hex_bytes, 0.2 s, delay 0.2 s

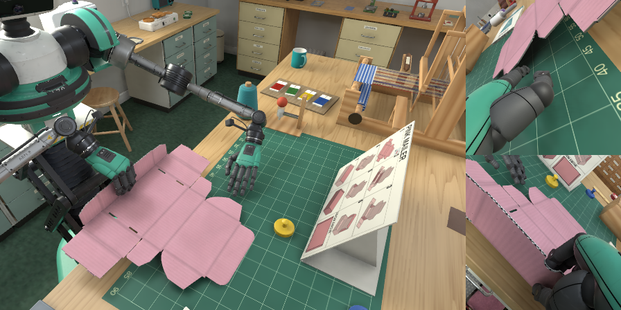R -292 629 613, 4 100 0, 97 -4 -23, 0, tips 16 42 122, 21 57 125, 5 53 125, -12 50 122, -27 53 109. L 49 748 760, -5 99 -16, 33 17 93, 45, tips 53 -88 74, 27 -143 97, 4 -153 102, -17 -145 97, -40 -122 87. Base. Camera 1615, 2 64 77, 100 -3 0

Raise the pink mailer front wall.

7F18097AA7FE7FD7E6FFF8008008008008008008008008008008008008008008007FB840810800800800868800800800800800800800800800800800800800800800800800800
